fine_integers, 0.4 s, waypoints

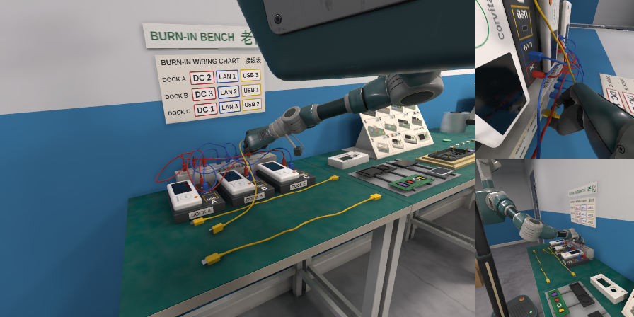R 583 -392 99, 78 -26 -57, 30 95 -2, 4, tips 16 34 124, 16 60 126, 7 45 63, -10 43 56, -22 42 51. Base. Camera -6 211 345, 70 -64 -31, -69 -72 -7
58276,-39167,9891,3263,21602,-1943,368,1558,3395,12402,1581,6048,12584,668,4478,6287,-972,4272,5633,-2183,4195,5103,0,0,0

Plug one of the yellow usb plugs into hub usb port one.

57965,-39587,8494,3392,21581,-1656,0,2010,6512,10984,2192,2865,11055,657,4487,6311,-986,4289,5701,-2152,4145,5183,3,-1,1
